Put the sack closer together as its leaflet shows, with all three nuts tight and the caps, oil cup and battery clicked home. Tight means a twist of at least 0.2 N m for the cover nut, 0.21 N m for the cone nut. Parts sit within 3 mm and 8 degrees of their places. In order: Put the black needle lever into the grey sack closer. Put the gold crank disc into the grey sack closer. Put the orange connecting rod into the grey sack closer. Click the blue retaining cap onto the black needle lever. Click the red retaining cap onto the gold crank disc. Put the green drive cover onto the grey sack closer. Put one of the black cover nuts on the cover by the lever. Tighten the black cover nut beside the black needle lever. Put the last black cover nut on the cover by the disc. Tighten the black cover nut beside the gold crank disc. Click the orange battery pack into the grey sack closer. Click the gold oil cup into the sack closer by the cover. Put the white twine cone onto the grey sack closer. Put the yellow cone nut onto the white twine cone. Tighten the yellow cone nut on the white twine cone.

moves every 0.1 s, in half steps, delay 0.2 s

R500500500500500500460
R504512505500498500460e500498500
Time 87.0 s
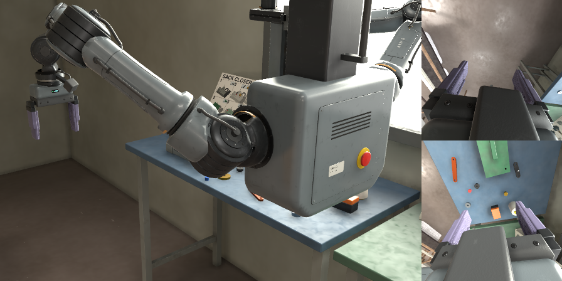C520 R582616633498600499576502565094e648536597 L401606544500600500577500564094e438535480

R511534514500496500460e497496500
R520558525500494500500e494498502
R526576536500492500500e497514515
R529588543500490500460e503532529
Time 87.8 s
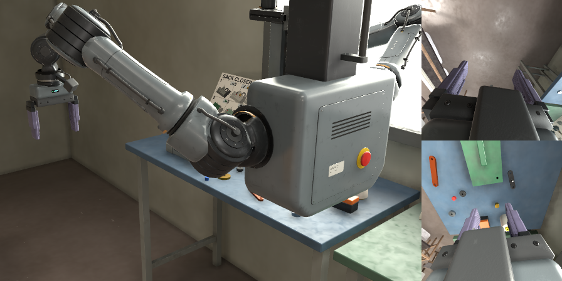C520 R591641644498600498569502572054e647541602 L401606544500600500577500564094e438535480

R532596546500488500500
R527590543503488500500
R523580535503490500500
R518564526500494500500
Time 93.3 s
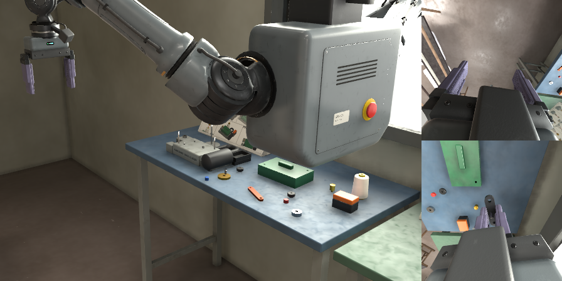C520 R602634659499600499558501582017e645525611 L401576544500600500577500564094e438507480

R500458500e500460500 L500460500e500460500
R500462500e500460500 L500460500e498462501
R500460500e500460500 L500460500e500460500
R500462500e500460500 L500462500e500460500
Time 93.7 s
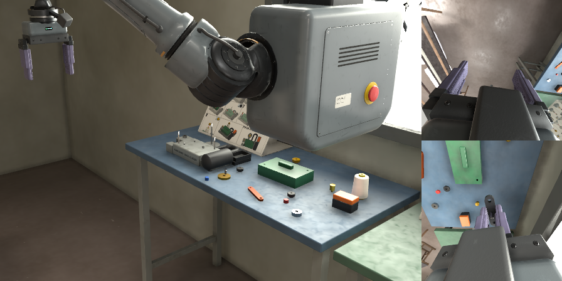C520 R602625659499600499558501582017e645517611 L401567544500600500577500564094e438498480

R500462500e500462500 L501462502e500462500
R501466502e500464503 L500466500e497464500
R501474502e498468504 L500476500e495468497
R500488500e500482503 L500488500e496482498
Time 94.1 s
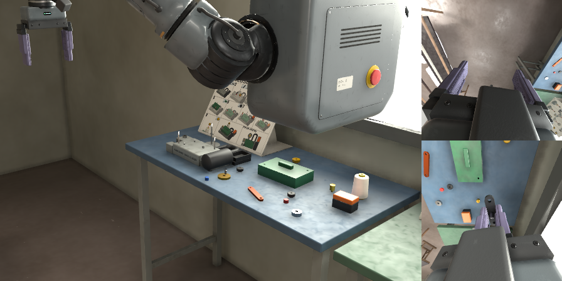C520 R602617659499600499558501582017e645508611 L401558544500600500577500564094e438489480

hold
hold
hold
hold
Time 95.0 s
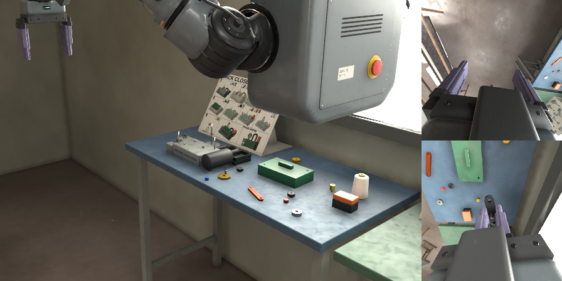C520 R602615659499600499558501582017e645504612 L401556544500600500577500564094e438485480

B501493533
L500500500 B501492541
B502491548
B503490554
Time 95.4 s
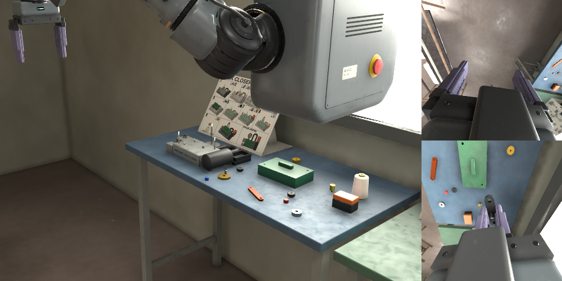C520 R592615663499600499552501586017e638504619 L400556534500600500572500569094e441485473

B503489560
B503488566
B503487571
B503486575
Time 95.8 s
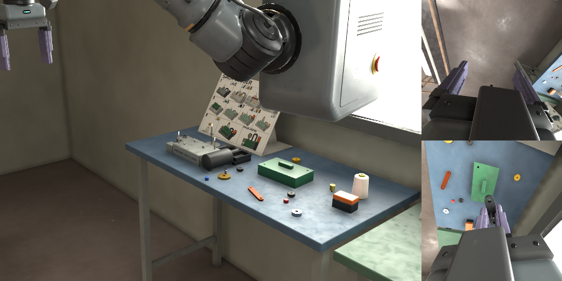C520 R567615670500600499537501593017e620504634 L399556512500600500560500580094e449485458

B503486577
B504485579
B504485581
B504485581
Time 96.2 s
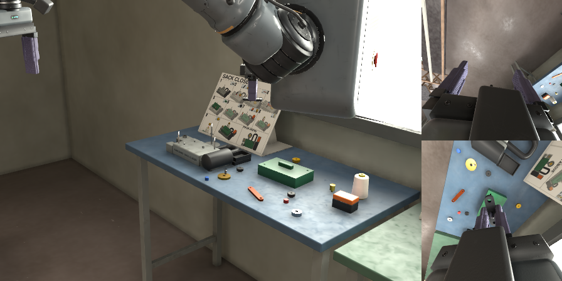C520 R533615673500600499515501599017e592504650 L404556480500600500540500592094e465485439

B504485581
B503486579
B503486577
B503486574
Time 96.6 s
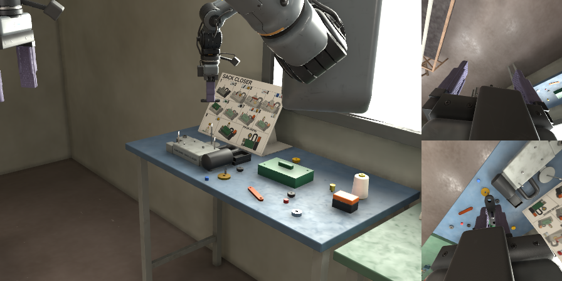C520 R494615666500600499490501600017e557504659 L417556449500600500516500599094e487485424

B503487570
B503488565
B503489560
B503490554
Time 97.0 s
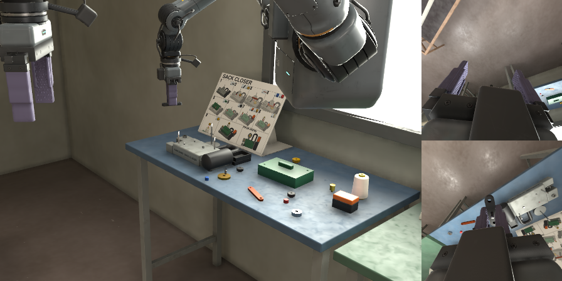C520 R462615653500600499468501595017e525504660 L436556423500600500494500600094e510485414

B502491546
B501493539
B501494532
B501496524
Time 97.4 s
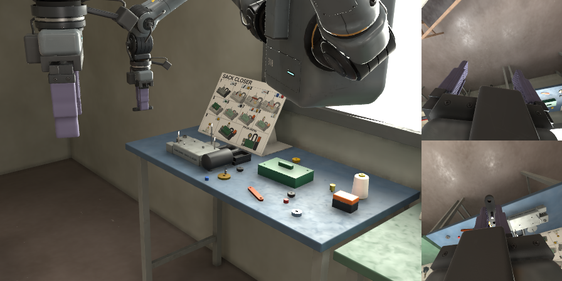C520 R440615638501600499453501588017e501504656 L453556407500600500477500597094e527485411

B501497515
B500499507
hold
hold
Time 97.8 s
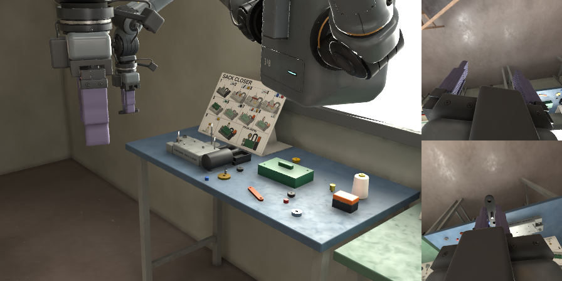C520 R431615630501600499446501584017e491504652 L462556401500600500470500595094e536485411

hold
hold
R508508517
R519520536
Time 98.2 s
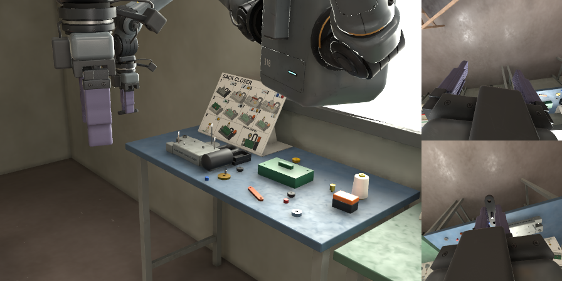C520 R431615630500600499446501584017e491504652 L463556401500600500469500595094e536485411

R532530559500498500500
R539536574
R543538583500498500500e534498517
R546538586500496500500e526490510
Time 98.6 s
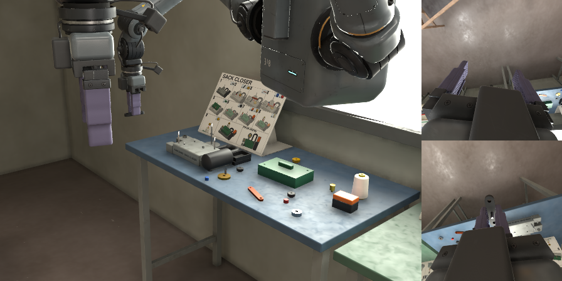C520 R436620639501600499445501583017e495506656 L463556401500600500469500595094e536485411

R543538586
R542542584500498500500
R542542582500496500500
R542538582
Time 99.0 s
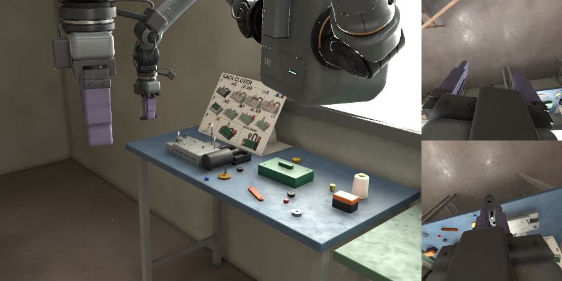C520 R446629658501600499443502582017e501506659 L463556401500600500469500595094e536485410

R543538583501498502500
R545540585501496502500
R547540588502496499500
R547538588
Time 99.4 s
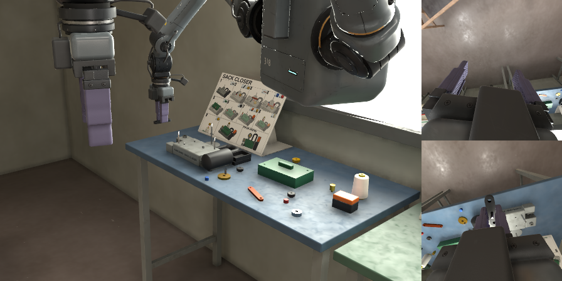C520 R456638676500600498441501581017e503508661 L463556401500600500469500595094e536485410

R546540586500498500500
R545540585501496502500
R545542585
R542546582500498500500
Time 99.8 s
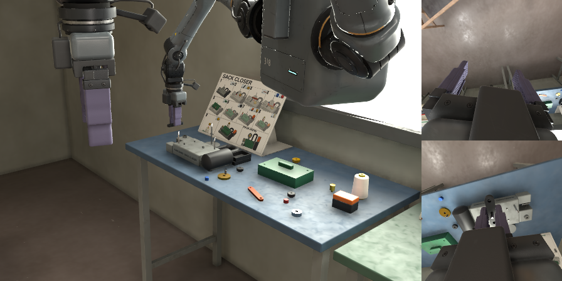C520 R467647695501600498439502579017e504515663 L463556401500600500469500595094e536485410

R535554569500498500500
R528558554503498500500
R519556536503498500500
R509548524
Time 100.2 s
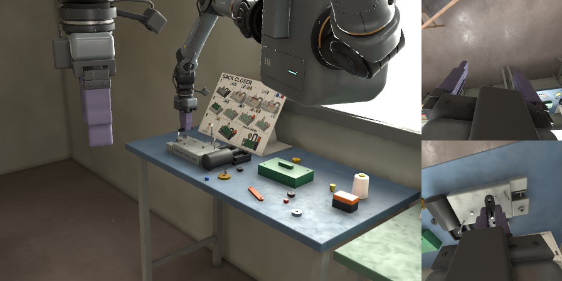C520 R475658711501600498438502578017e505528666 L463556401500600500469500595094e536485410

R503534513
R501520504500500500500
R499510498
R499506498
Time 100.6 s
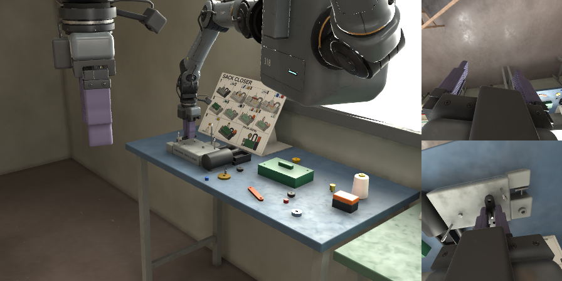C520 R478667716501600499437501578017e506541666 L463556401500600500469500595094e536485410

hold
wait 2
R500500500
R501502502
R501506502
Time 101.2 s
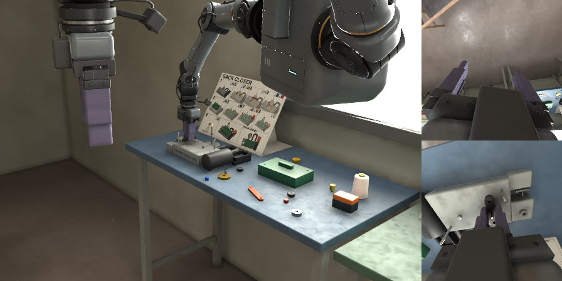C520 R477668715501600499437501578017e506543666 L463556401500600500469500595094e536485410

R500510500
R500514500
R500516500
R500512500
